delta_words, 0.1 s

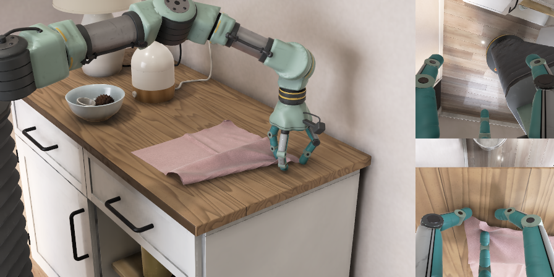R 183 743 1410, 0 100 1, -99 0 -11, 46, tips 0 -33 145, 24 14 145, -28 16 145. L -682 460 1528, 0 100 0, 99 0 -15, 142, tips 0 82 147, 71 -41 147, -71 -41 147. Camera 757, 0 44 90, 100 0 0

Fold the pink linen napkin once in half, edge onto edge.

R right 0 tipaway 0 open 12t500496502i508505501m496503501 L right 0 tipaway 0
